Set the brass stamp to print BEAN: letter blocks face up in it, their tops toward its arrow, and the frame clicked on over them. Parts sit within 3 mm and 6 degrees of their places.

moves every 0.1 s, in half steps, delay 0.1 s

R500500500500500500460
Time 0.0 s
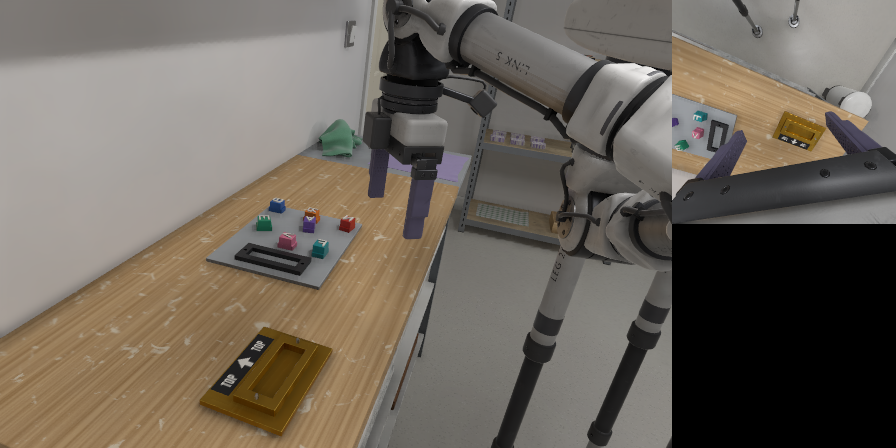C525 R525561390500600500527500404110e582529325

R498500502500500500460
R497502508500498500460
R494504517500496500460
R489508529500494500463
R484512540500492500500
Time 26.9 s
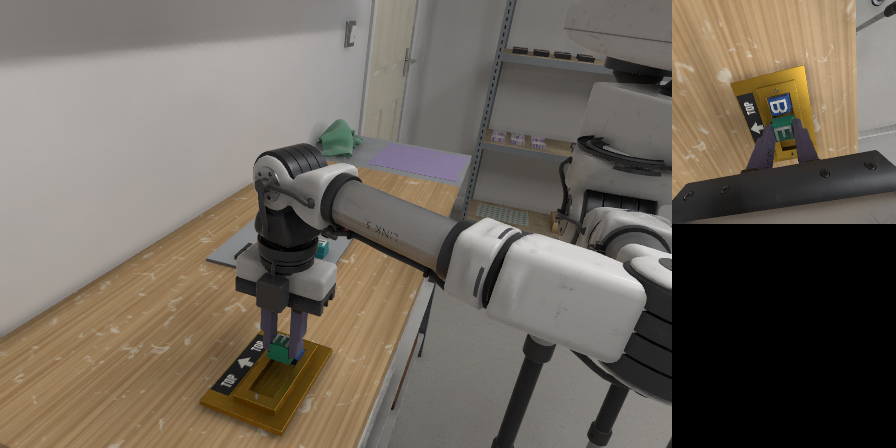C525 R494606377500600500593500464025e567551323

R500508502
hold
R500502500
hold
hold
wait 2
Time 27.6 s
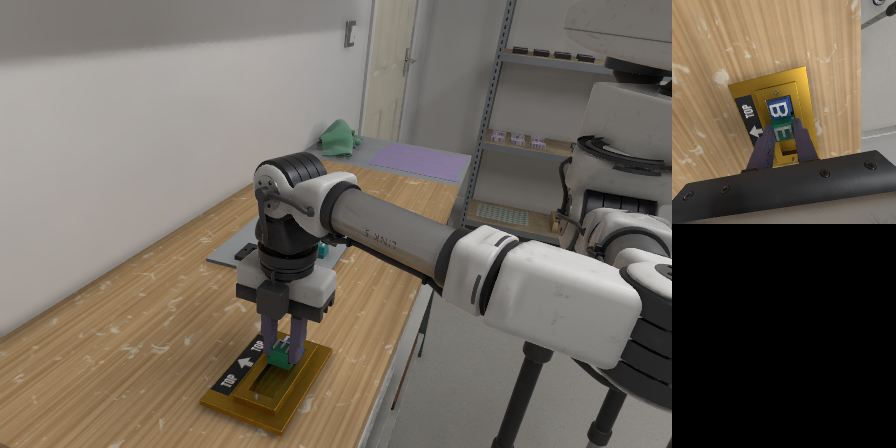C525 R494607377500600500593500464025e567551323

R500504500
R502508500
R502510502
R502510502
R500510504
R500508504
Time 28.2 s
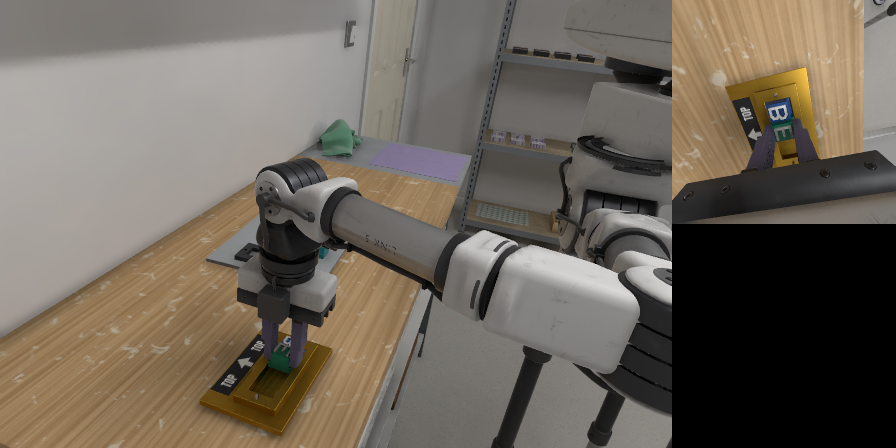C525 R494610377500600500593500464025e567552323

R500506504
hold
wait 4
R502500502502500498514
R502500502502500498509
hold
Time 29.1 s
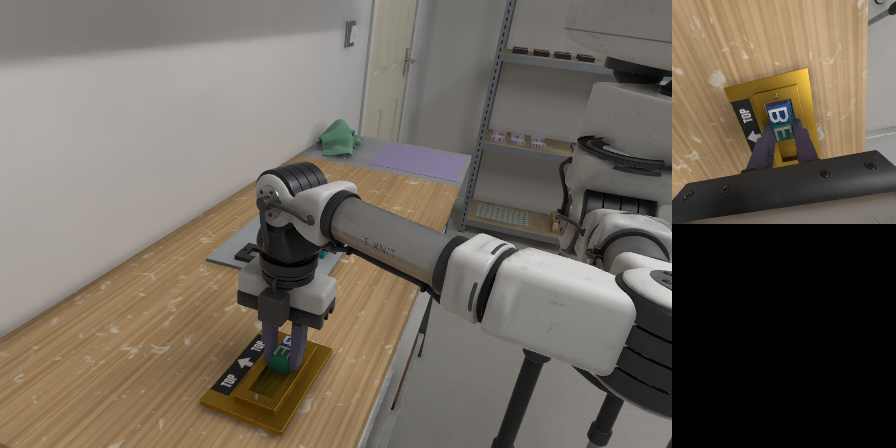C525 R494610377500600500593500464025e567553323

R500500502500500500500
hold
hold
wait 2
R500496500
R502490500
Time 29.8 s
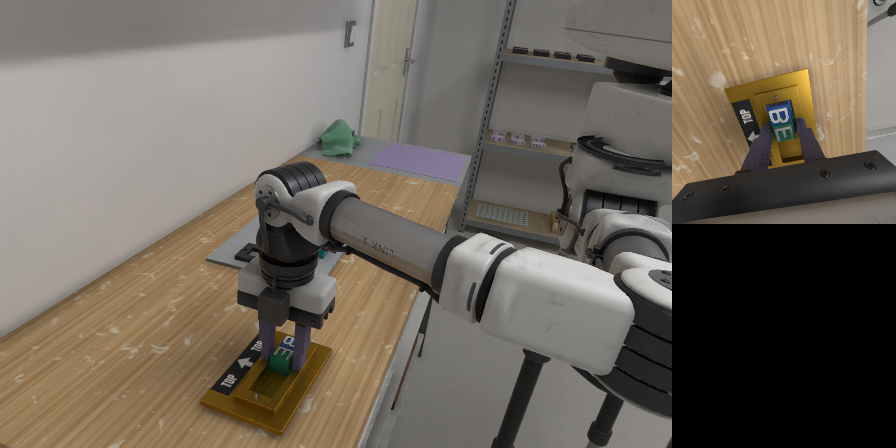C525 R494610378500600500593500464034e567553323

R502480500
R502472500
R500460500
R500452504
R500446518500490500500
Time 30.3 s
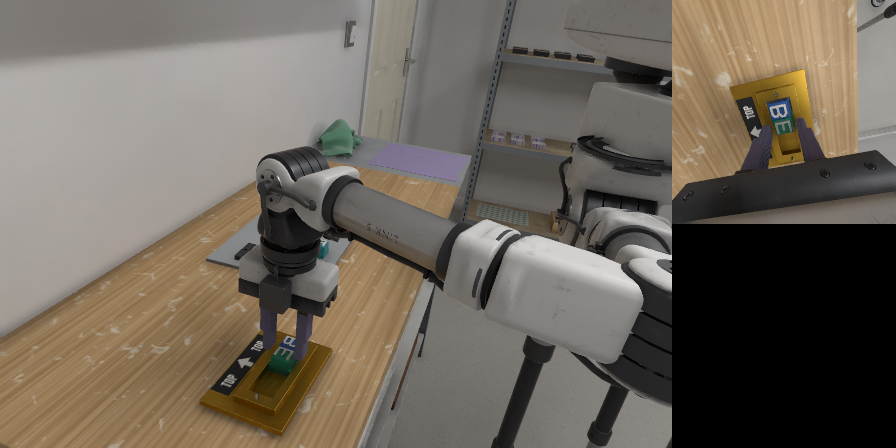C525 R495604378500600500593500464034e567549324

R500448536500480500500
R500464554500470500500
R501482568500464500500
R502494576500462500500
R502496578500460500500
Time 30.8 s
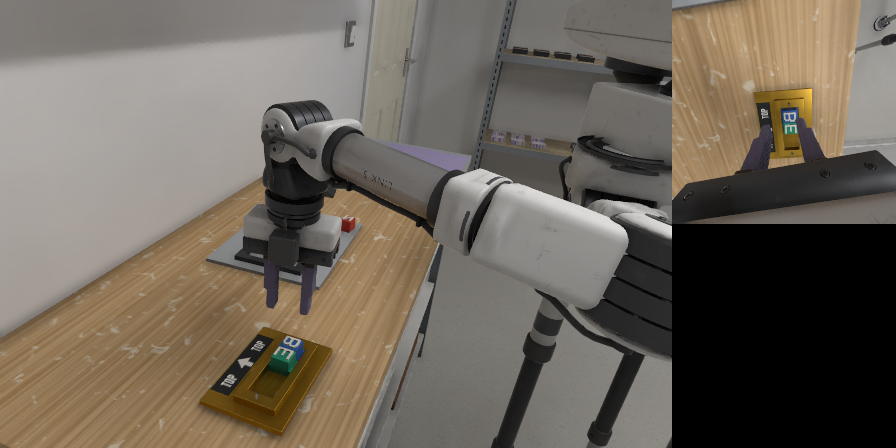C525 R495595389500600500599500485034e560541329

R502498576500460500500
R504500576500460500500
R504502574502460500500
R504502574502460500500
R503500572500460500500
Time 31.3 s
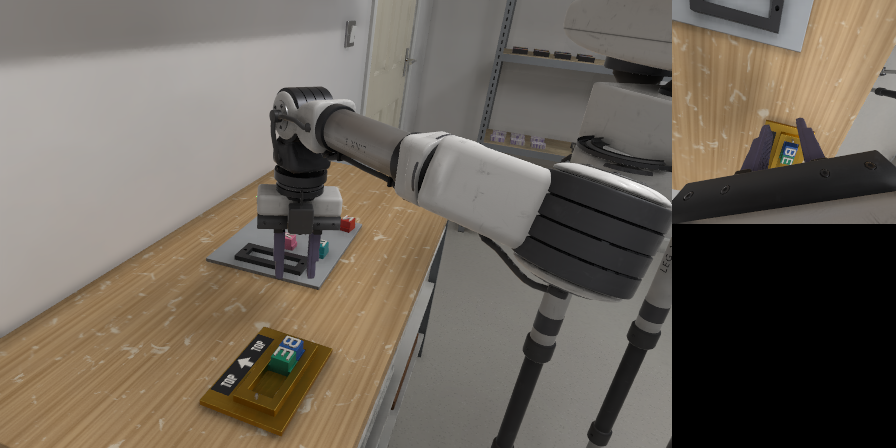C525 R495594408500600500598500520034e550536338

R503500572500460500500e454498539
R502500574500460500500e448516540
R500502576502460500500e450512543
R500502576500460500500e455494551
R502500576500460500500e459486552
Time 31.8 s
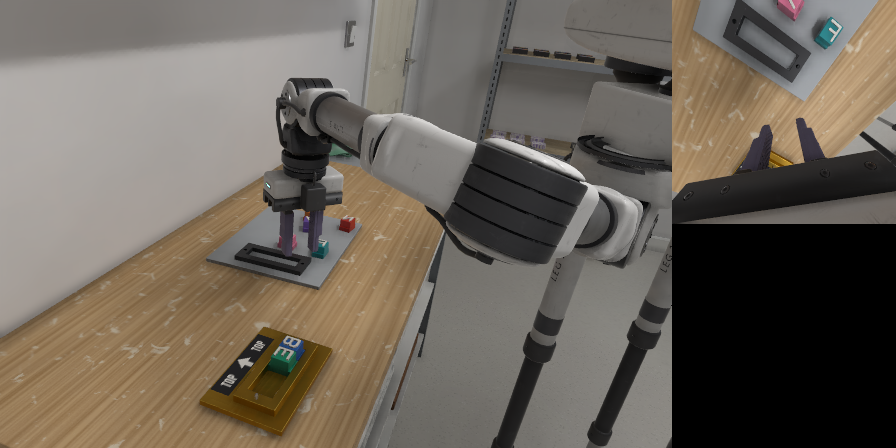C525 R496595425501600500587500549034e540536346

R504498576500462500500e455508551
R504500576500462500500e455516551
R504500574500460500500
R503500572500460500500
R504500574500460500500
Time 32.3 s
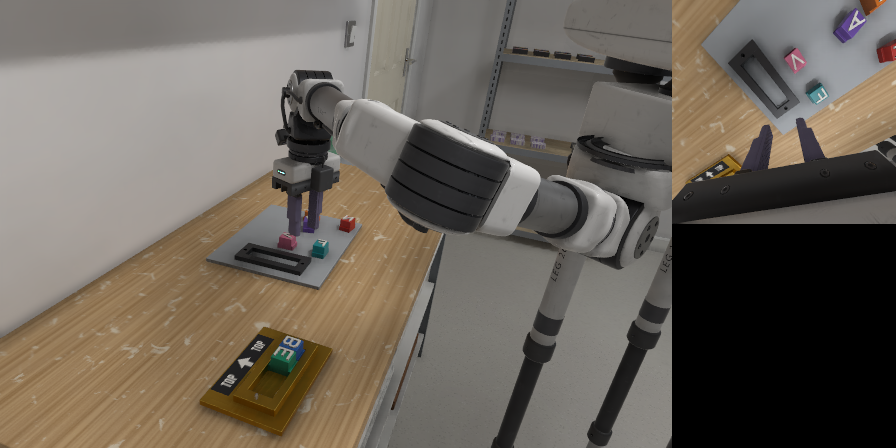C525 R496595446501600500563500578034e528535363

R504504576500460500500
R502502578500460502500e466514562
R502498576500460502500e466524562
R502498576502460500500
R504500576500460500500
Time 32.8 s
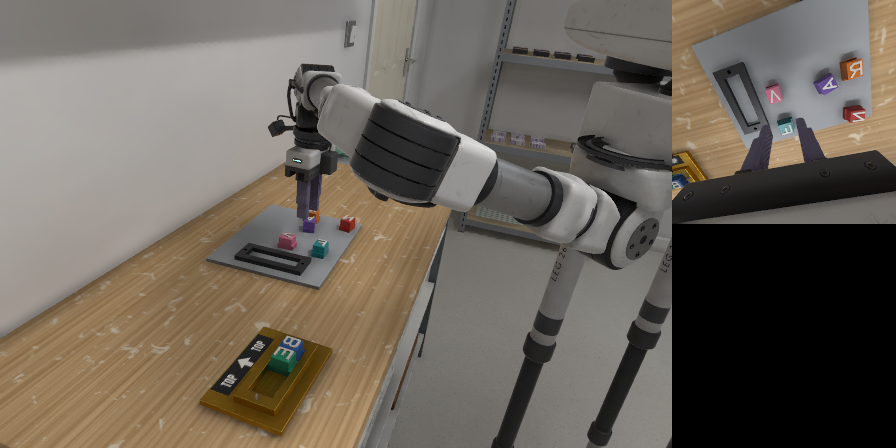C525 R497595465501600500532500595034e520537379

R506504576500462500500
R505508572500464500500
R502518556500476500500
R500530538
R498536520
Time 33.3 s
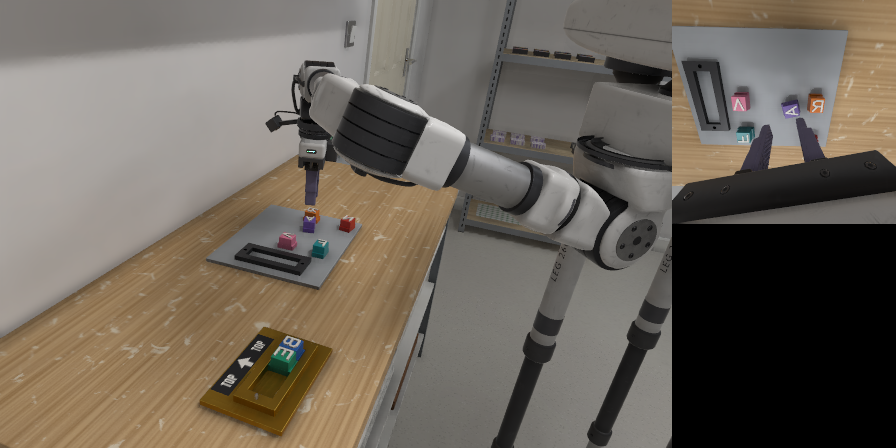C525 R498597481501600499505501600034e517537394

R499534508
R498524500
R500516498
hold
hold
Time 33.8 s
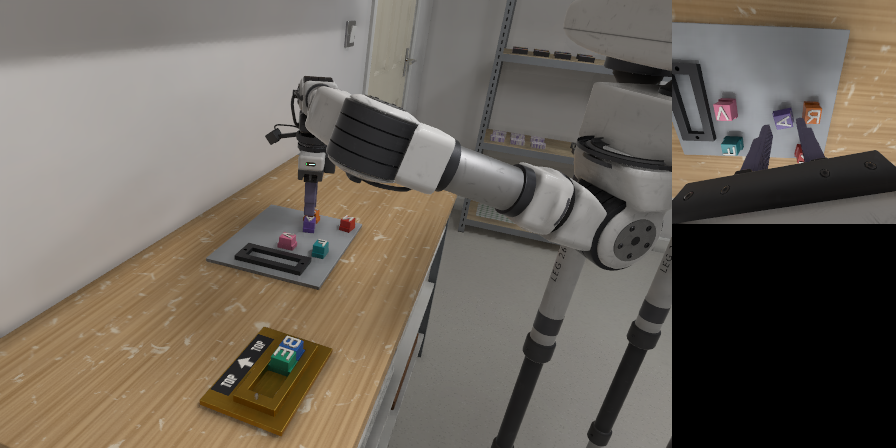C525 R498604483501600500505500600034e516539395

hold
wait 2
R500504498
R500508498502500502500
R502516498
R502522498
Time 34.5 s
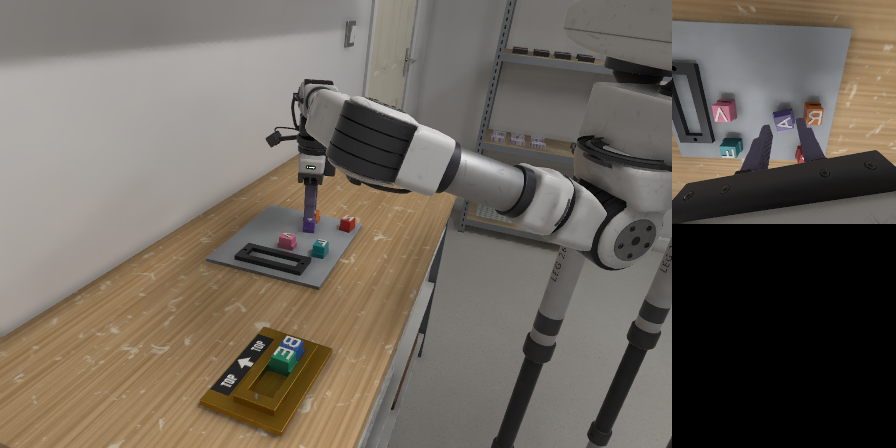C525 R498605483500600501505499600034e516540394

R500526500
R500526500
R500520500
R500512498
R498504500500502502500
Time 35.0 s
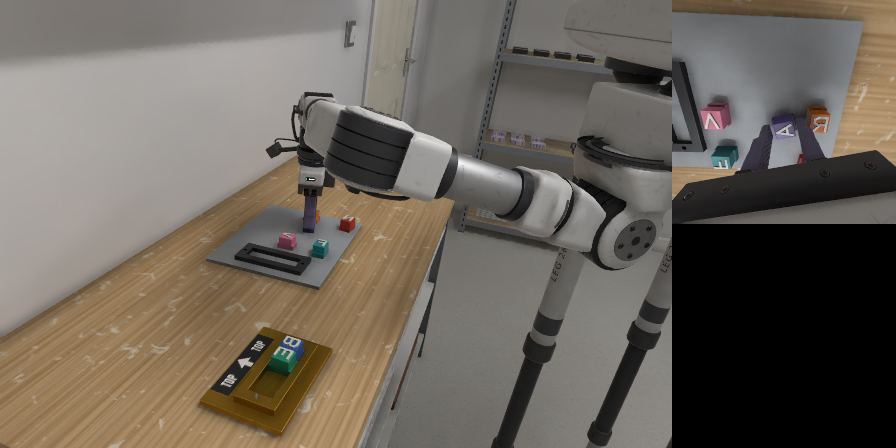C525 R498610482500600501505499600034e515542394

R500502500
R500500500
hold
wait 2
R500500500500498500494
hold
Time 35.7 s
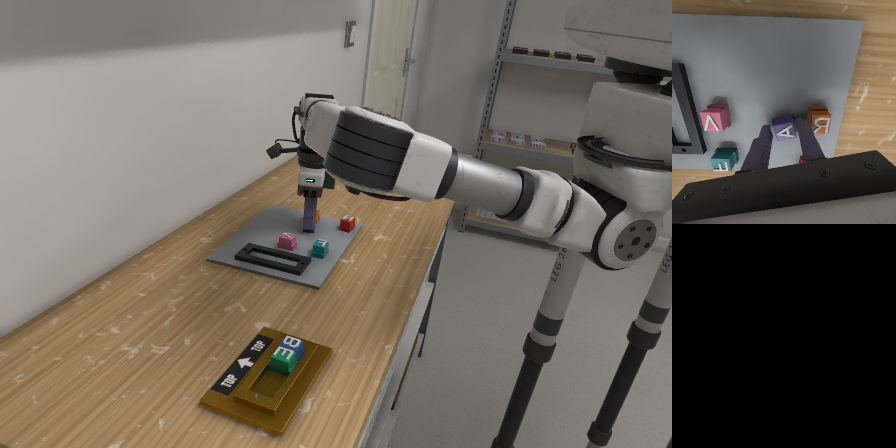C525 R498611482499600501506499600034e515542394

R500500500500500500500
R500500500500502500494
hold
R500500500500500500494
hold
R500500500500500500494
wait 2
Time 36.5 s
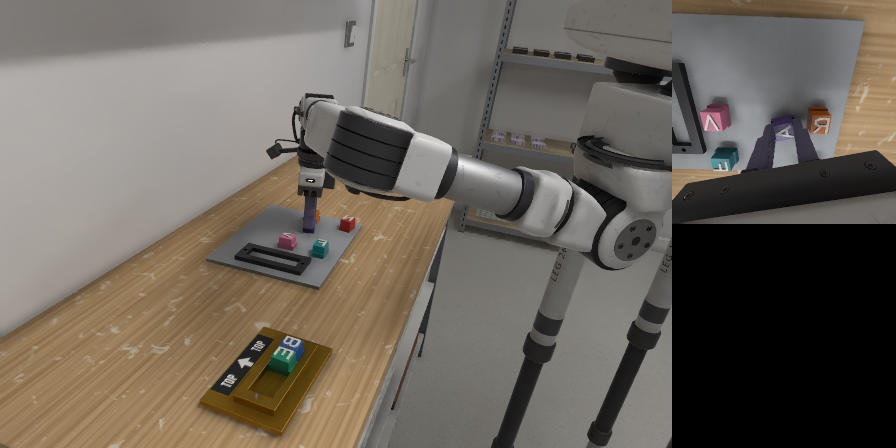C525 R498611482499600501506499600025e515542394

R500496500
R500490500
R500478500
R500468498
R500458498
R500450496
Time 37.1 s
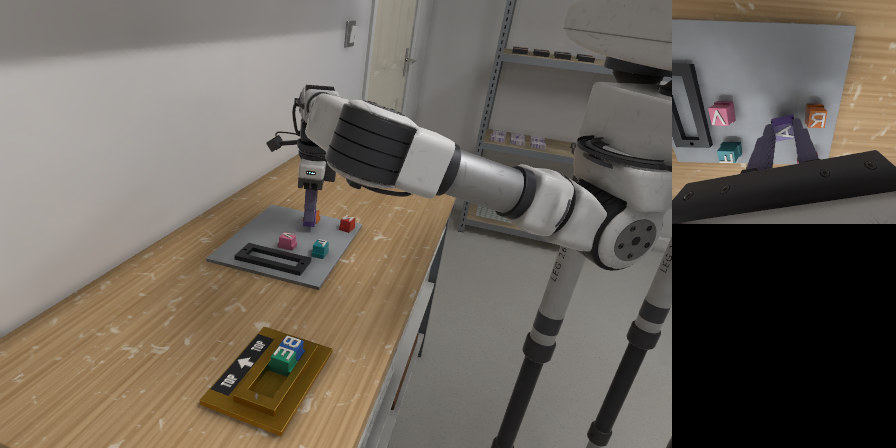C525 R498606482499600501506499600025e516540394

R501440486500508500500
R499440468500520500500
R498456446500530498500
R495478428500536498500
R494496422500540500500
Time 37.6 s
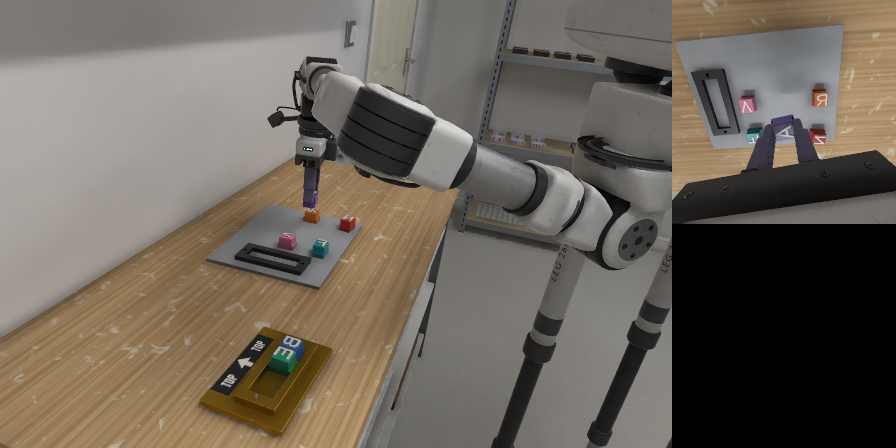C525 R497593473500600501524499597025e520535384

R496502420500540500500
R496504420498540500500
R495502418498540500500
R494500420498540500500e525518433
R494496420500538498500e526522437
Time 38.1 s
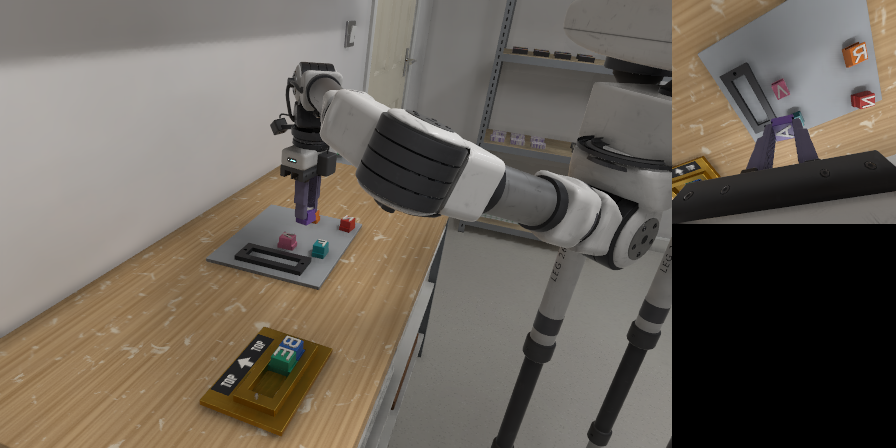C525 R496593452499600501556500583025e525538366

R494496422500538498500
R496498422500540500500
R498500422498540500500
R500498420498540500500
R500498420500540500500
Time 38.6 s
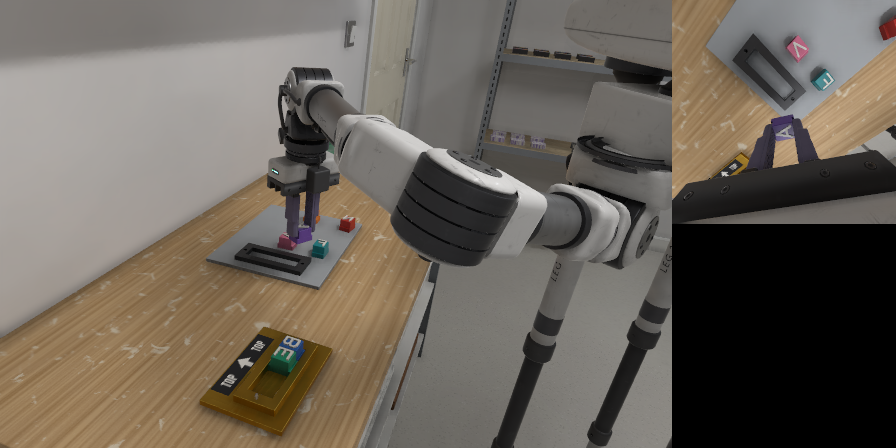C525 R495593433500600500581500559025e534543351

R499498418500540500500
R497500418500540500500
R495500418498540500500
R495502418498538498500
R494500420500538498500
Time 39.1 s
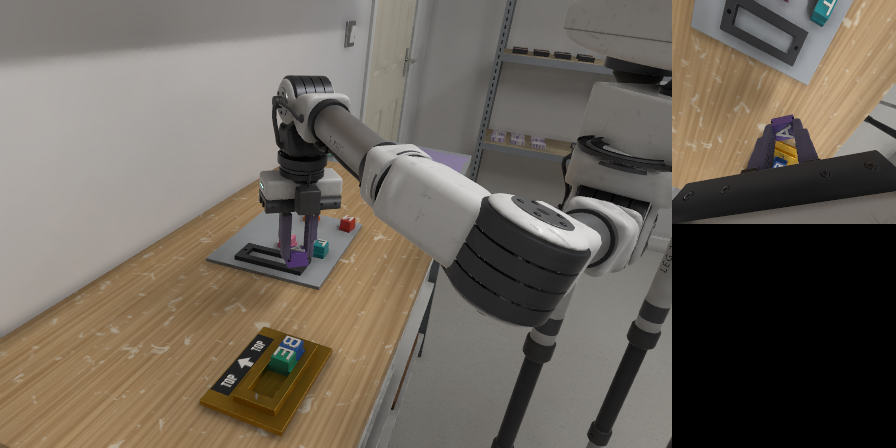C525 R495593412500600500596500528025e545548338

R492498420500540500500
R494498422500540500500e549492467
R496500420498540500500e551484469
R498500420498540500500
R496500420500540500500
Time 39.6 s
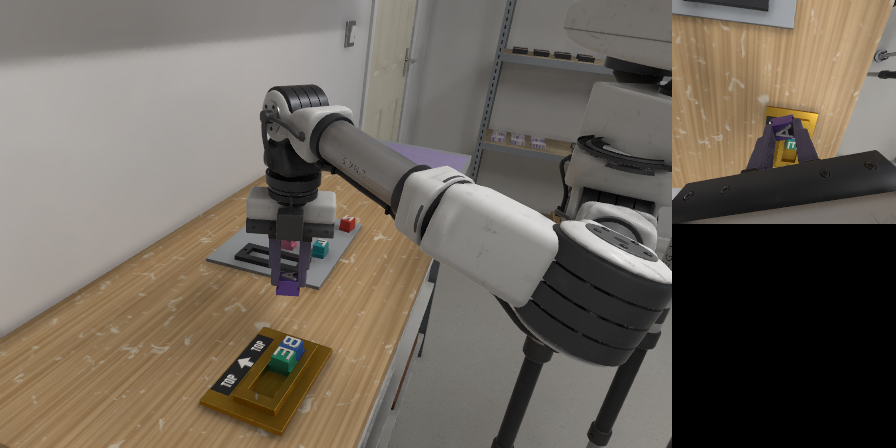C525 R493592392500600500600500494025e557548329

R496500422500540500500e546500475
R498502422500538500500e548484479
R498506426498536500500e542490482
R498520442498524500500e529510485
R496532460e519520488
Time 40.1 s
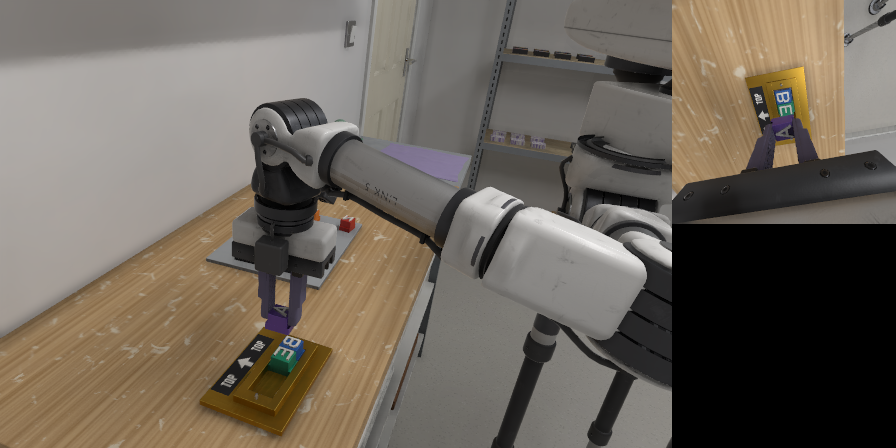C525 R493594374500600500594500465025e567549324

R496536480e509518493
R499532492
R500524500
R500516500
hold
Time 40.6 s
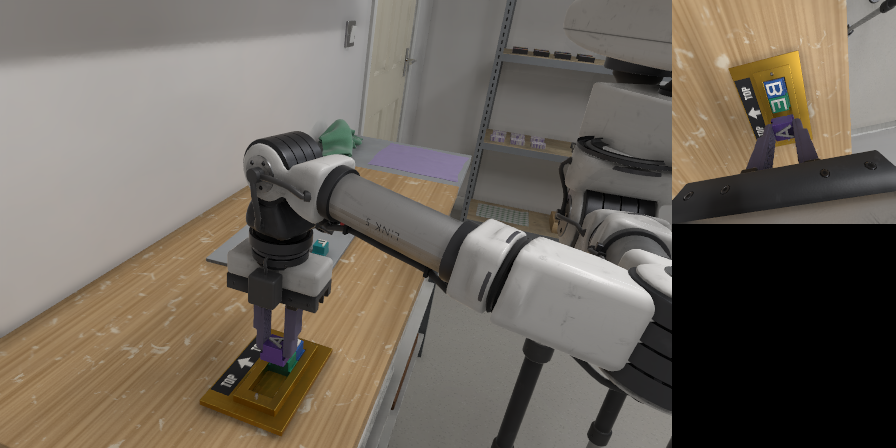C525 R492601372500600499593499464025e568552323

hold
R500500500
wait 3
R498500500
R498502500
R498504500
R498506498
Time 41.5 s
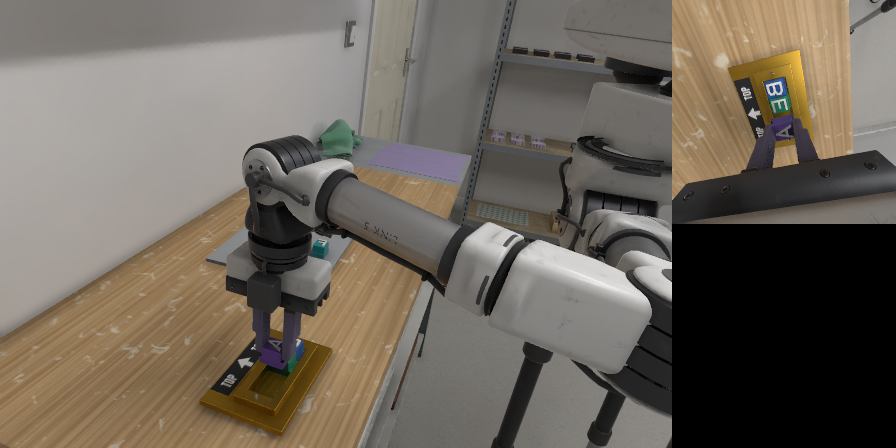C525 R492602372500600499593499464025e568552323

R498508498
R498510498
R498512498
R498512500
R500512500
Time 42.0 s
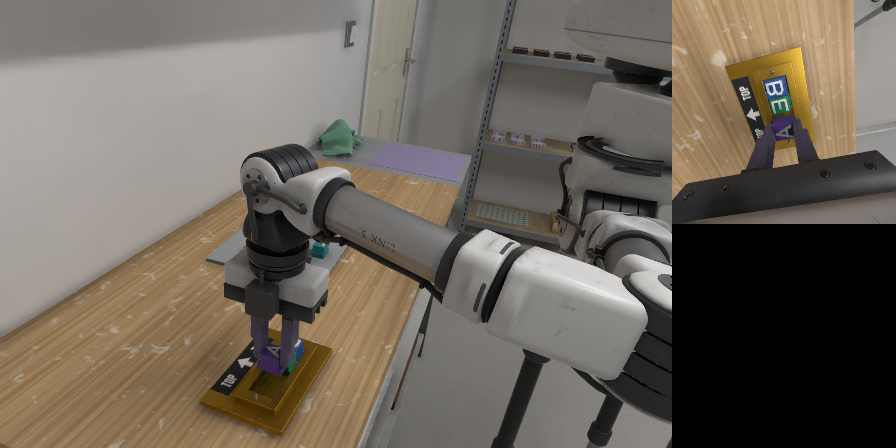C525 R492605371500600499593499464025e567554323

R500510502
R500508500
R500506500
R500506498
R500504500
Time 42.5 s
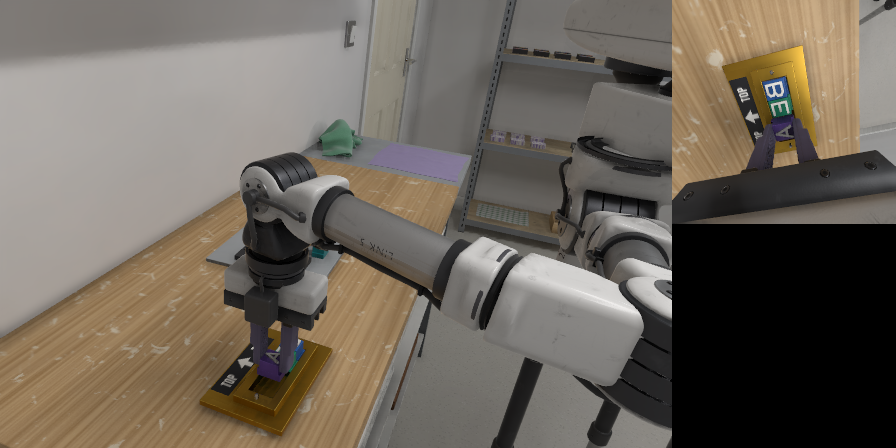C525 R492607371500600499593499464025e567555323

R500502500
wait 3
R500500500
hold
hold
R500502500
hold
R500502500
R502504500
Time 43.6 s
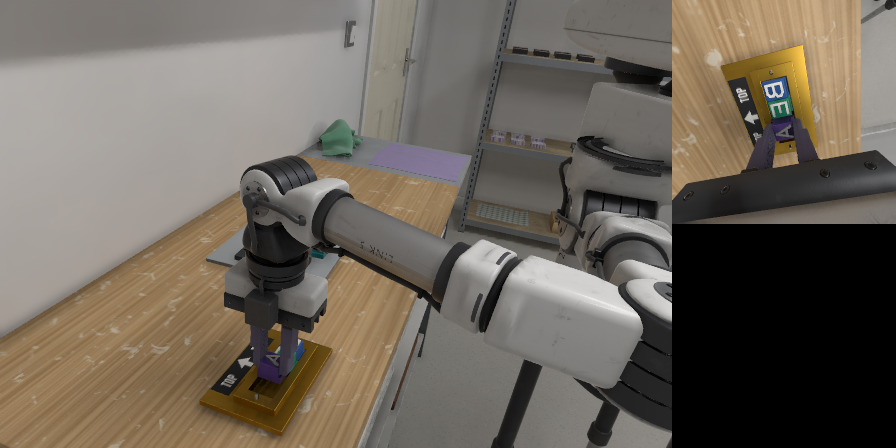C525 R492607371500600499593499464025e567555323

R502506500
R502508502
R500510502
R500510504
R502508502502500500500
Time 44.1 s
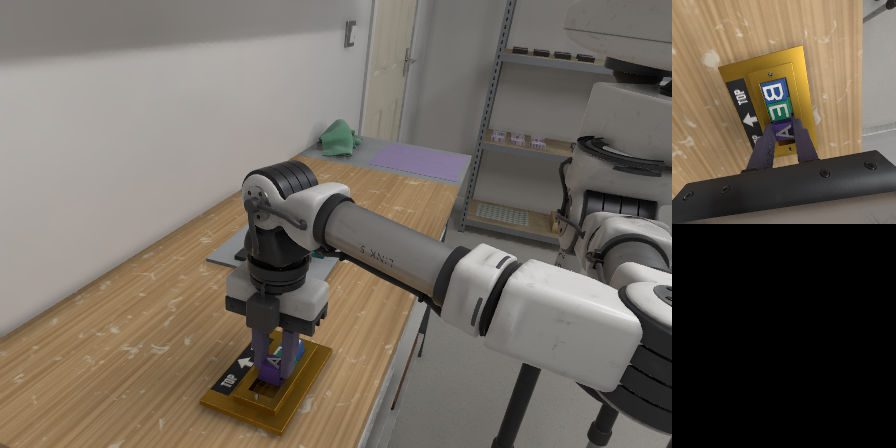C525 R492609371500600499593499464025e568556323

R502506502
hold
R500502502
hold
hold
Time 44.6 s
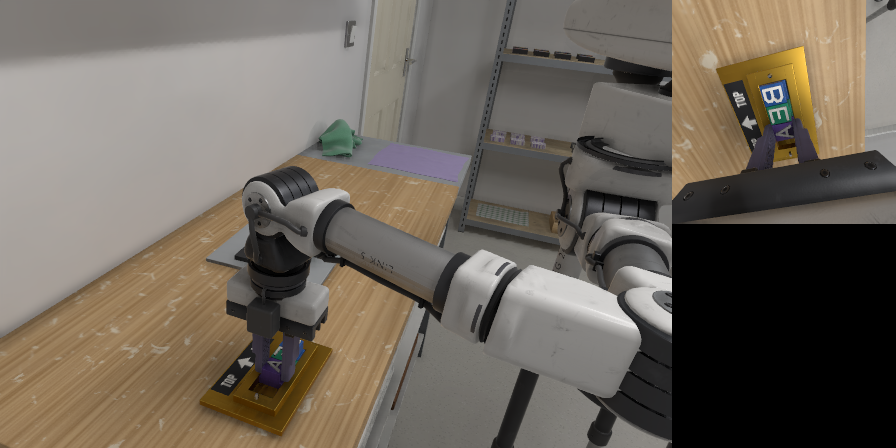C525 R492610372500600500593500464025e568557323

hold
hold
hold
R500500500500500500515
hold
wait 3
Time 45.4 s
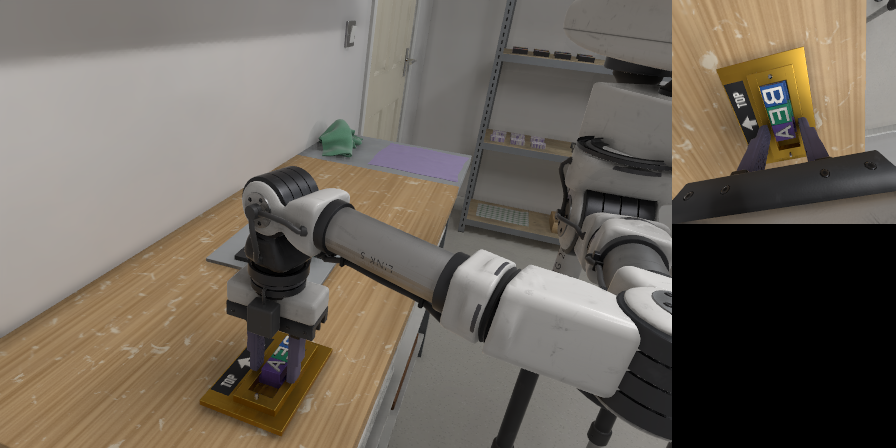C525 R492610372500600500593500464040e568557323

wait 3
R500496500
R500490500
R500476500
R500464502
R500450504
R503442512500498500500
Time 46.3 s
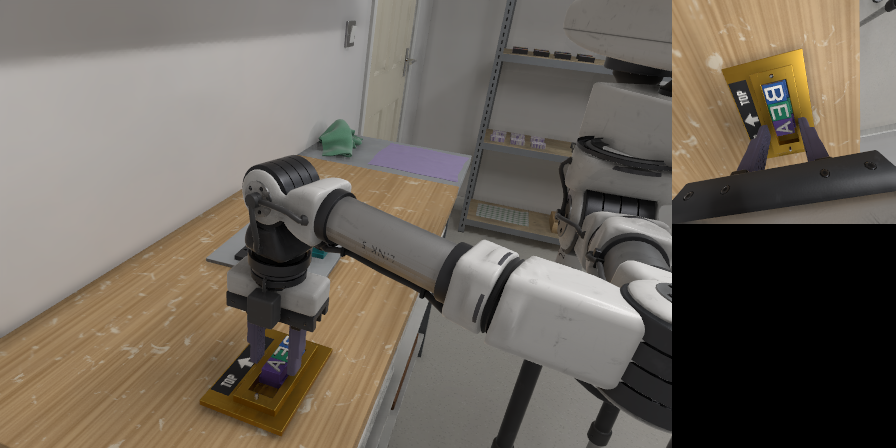C525 R492605372500600500593500464040e568553323

R508446535500488500500
R515458563500478500500
R519478583500470500500
R521494588500466500500
R521502590500464500500
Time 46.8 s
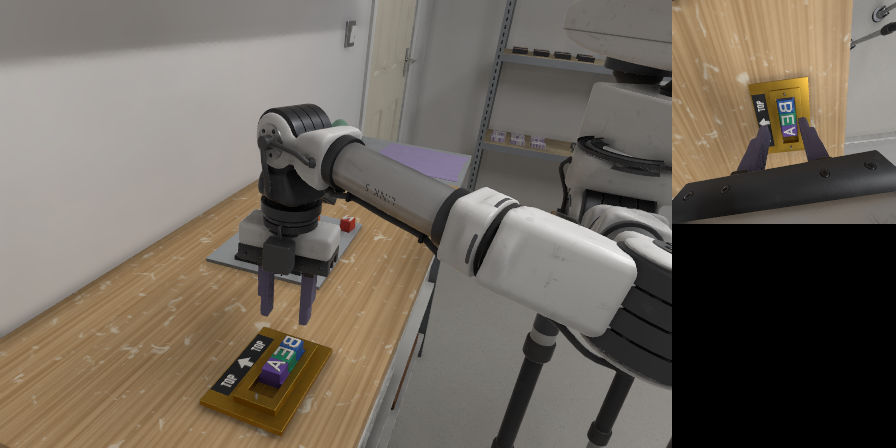C525 R495595385500600500598500479040e562546327

R519502590500464500500
R520500592500464500500
R519498590500466500500
R517498591502466500500
R519498590502464500500
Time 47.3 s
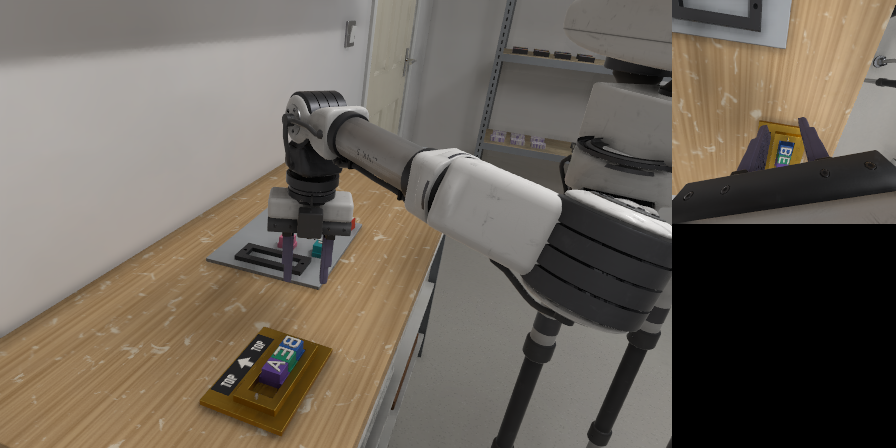C525 R500595408500600499600500510040e551540335

R520498592502464500500
R522498592500464500500
R522500592500464500500
R520500592500464500500e444498558
R518502593502464500500e440516561
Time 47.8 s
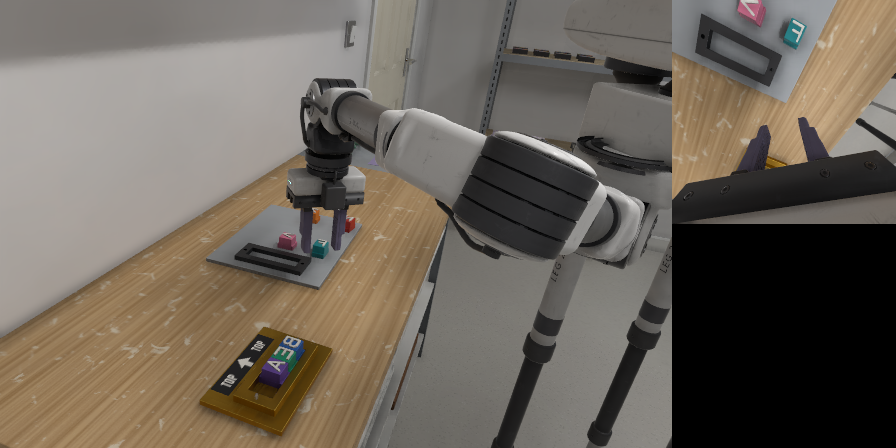C525 R505595431500600499592500540040e539534349

R518502595502466500500e443510566
R520502592500466500500
R521500590500464500500e454498575
R521500590500464500500e454514575
R521502590502464500500e458512579
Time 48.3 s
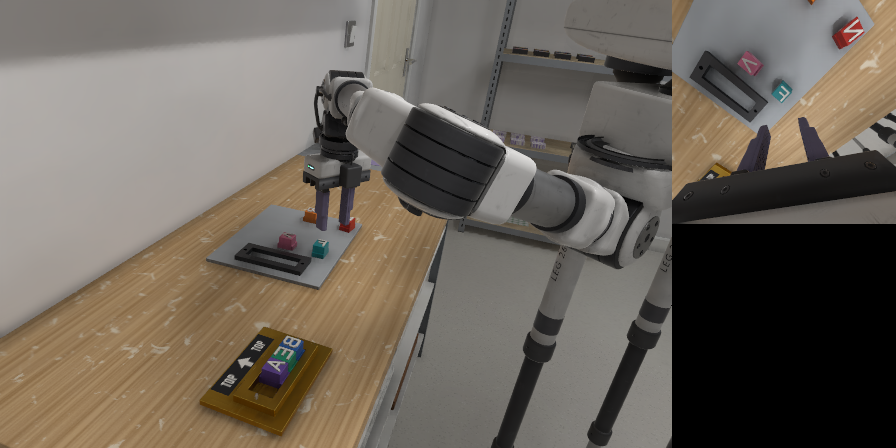C525 R510595454501600499575500566040e526536367

R522502592500464500500
R522500592500464500500
R520502592500466502500e471506587
R517504591502468502500e470524584
R516516577502476500500e477526573
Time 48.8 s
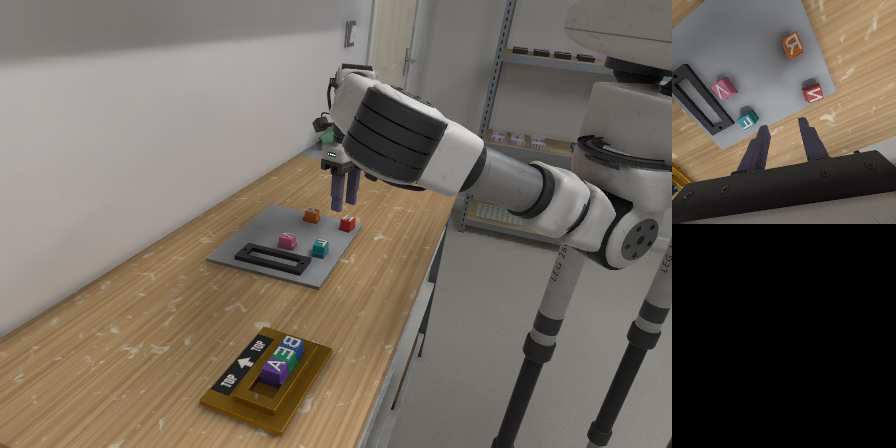C525 R515595477500600500552500586040e518536389

R514526557e486518556
R509534531500496500500
R503534512
R502530500
R502518500
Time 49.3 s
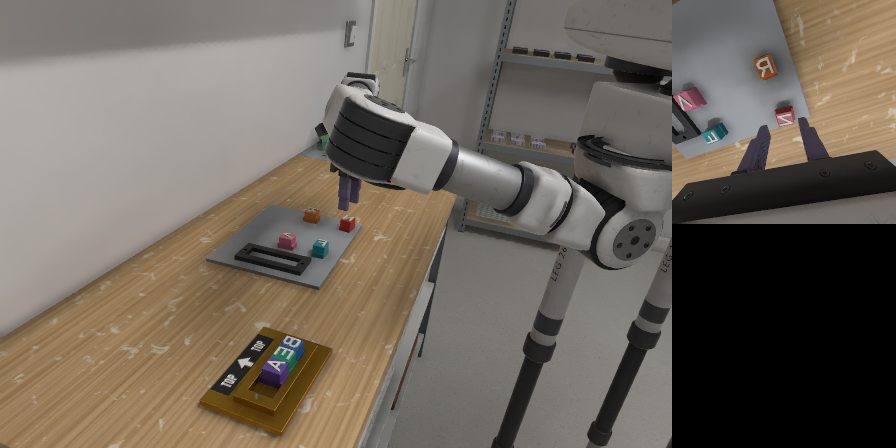C525 R517602487501600500544500590040e515540397

R500508500
hold
hold
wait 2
R500504500
R502508500
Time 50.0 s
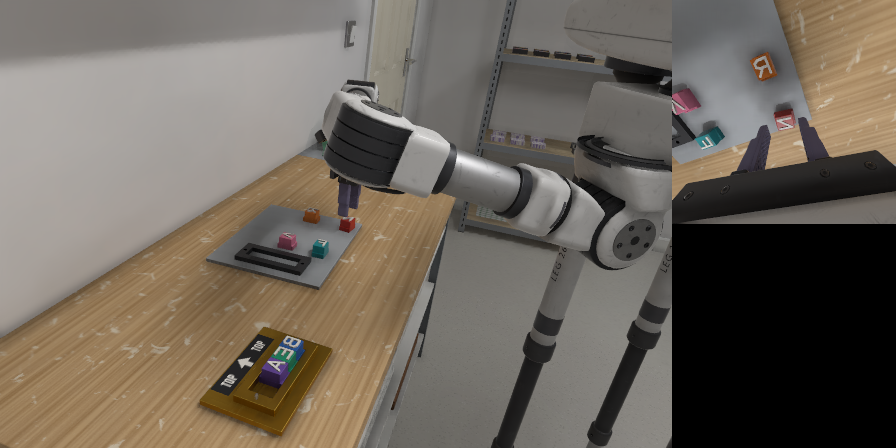C525 R518604487501600500544500590040e515541397

R502516500
R502522500500500502500
R502528500
R502528500
R500520500
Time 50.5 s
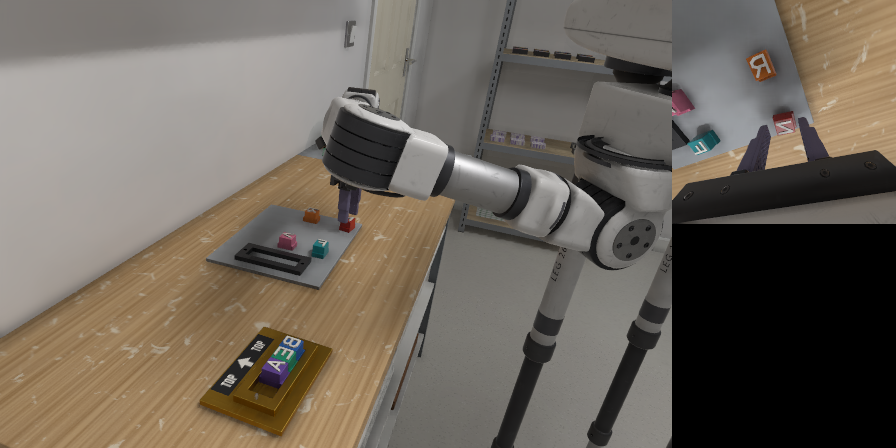C525 R518609487500600500544500590040e515543397

R500512500
R500506500
hold
hold
hold
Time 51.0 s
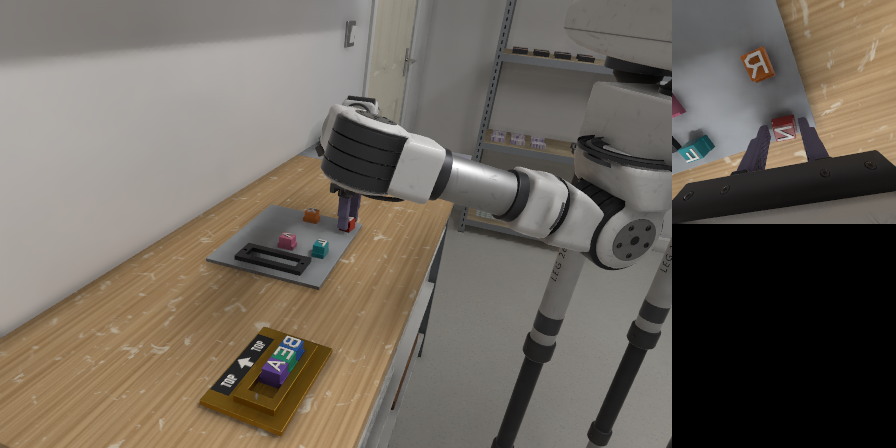C525 R518611487500600500544500590040e515544397

R500500500500500500494
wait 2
R500500500500500500494
hold
R500500500500500500494
hold
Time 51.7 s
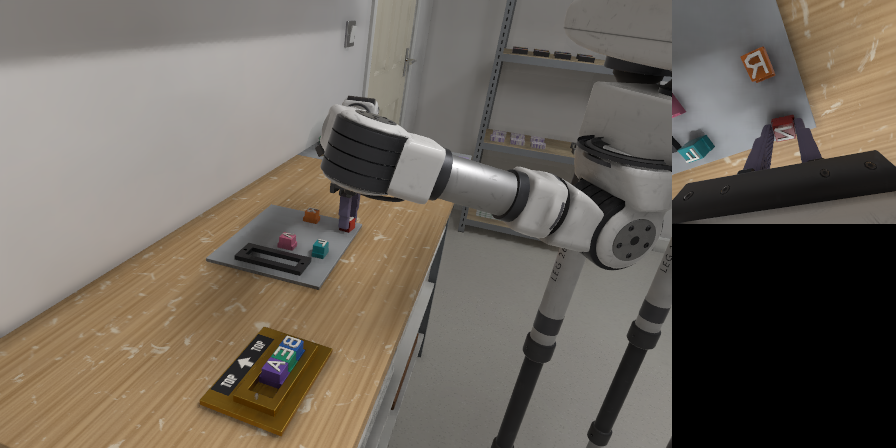C525 R518611487500600500544500590026e515544397

R500500500500500500494
hold
R500500500500500500494
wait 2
R500494500
R500488500
R500474500
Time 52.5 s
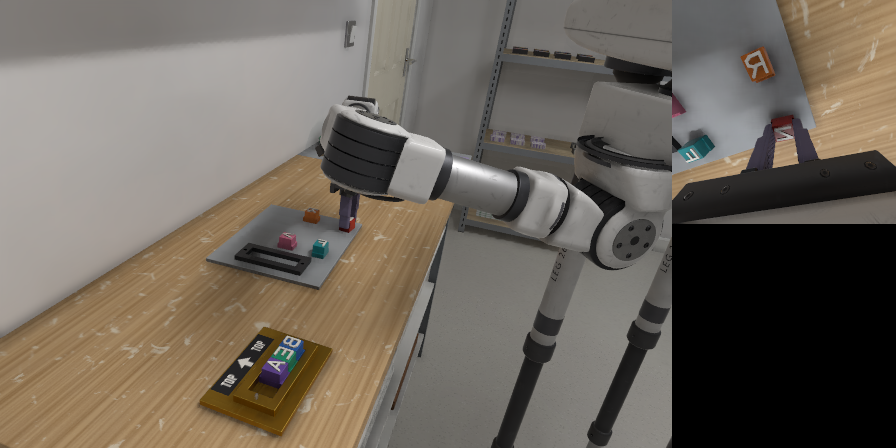C525 R518611487500600500544500590025e515543397

R500464500
R498450500
R497442494500502500500
R493436475500510500500
R489442451500518500500
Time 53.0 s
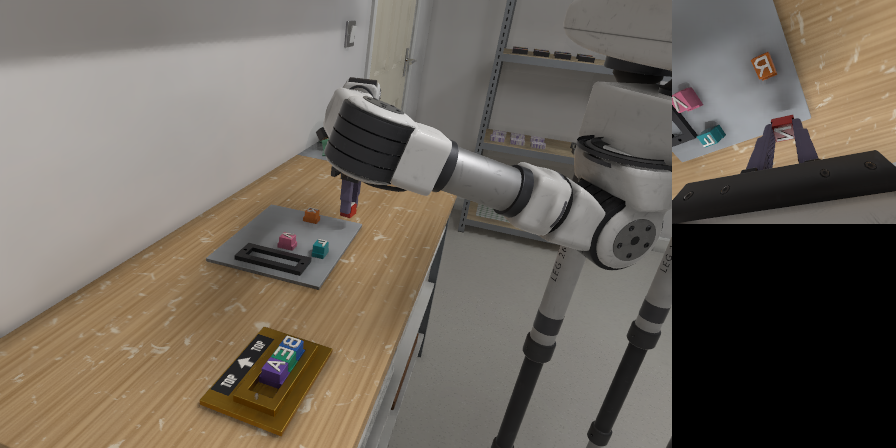C525 R518600486500600500545500589025e517538394

R482462427500526498500
R479484416500532498500
R479498410500534500500
R480500408500534500500
R480500406498532500500e527522415
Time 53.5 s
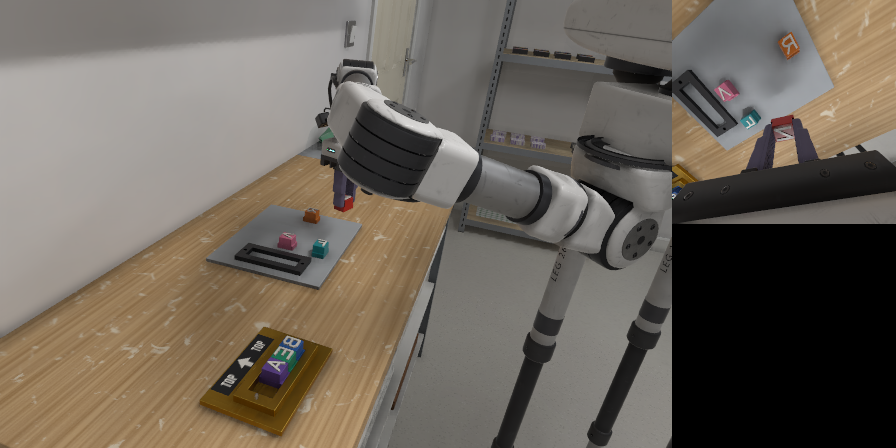C525 R513593467500600501566500575025e521539374

R480500408498532500500e530528416
R478500408498534500500
R478500408500534498500
R478500406500534498500
R478500408500532500500
